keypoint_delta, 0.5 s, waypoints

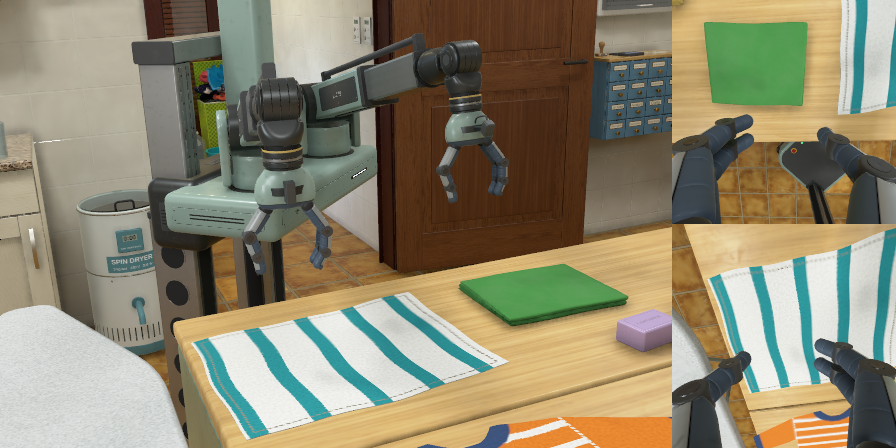R -87 389 1067, 1 100 0, 96 0 27, 70, tips 0 -45 146, 12 41 147, -12 41 147. L 245 367 1348, 9 99 -14, -96 5 -29, 70, tips 0 46 146, 12 -42 147, -12 -42 147. Camera 1404, -1 30 95, 100 4 0

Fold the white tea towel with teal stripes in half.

R462531470498499555504499447t500501500i500502500m500502500 L461537436497502524487487422t500498500i500499500m500499500
